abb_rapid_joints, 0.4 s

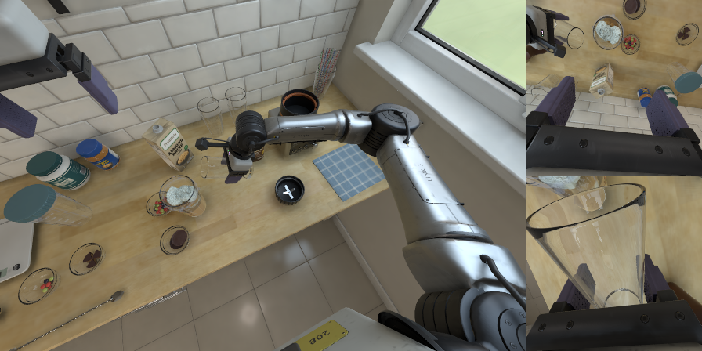R joints 79 33 -85 106 -94 65 -11, 503 -36 138, 6 45 -89, 99 -13 0, 62. L joints 110 30 -74 90 -71 115 -114, 497 143 450, 0 0 -100, 0 100 0, 94. Torso joints 482. Camera 218 -26 622, 42 -18 -89, -40 -91 0
T_ROB_R: MoveAbsJ [78.9,33.4,-85.1,106.1,-94.1,64.9,-11.4], vmax, fine, tool0;
T_ROB_R: g_MoveTo 61.9;
T_ROB_L: MoveAbsJ [110.4,30.4,-74.3,90.0,-70.6,114.9,-113.6], vmax, fine, tool0;
T_ROB_L: g_MoveTo 94.0;
Set_torso [482.3];

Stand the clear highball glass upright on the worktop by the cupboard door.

T_ROB_R: MoveAbsJ [73.3,39.7,-82.4,115.8,-100.0,54.4,-4.2], vmax, fine, tool0;
T_ROB_R: g_MoveTo 51.9;
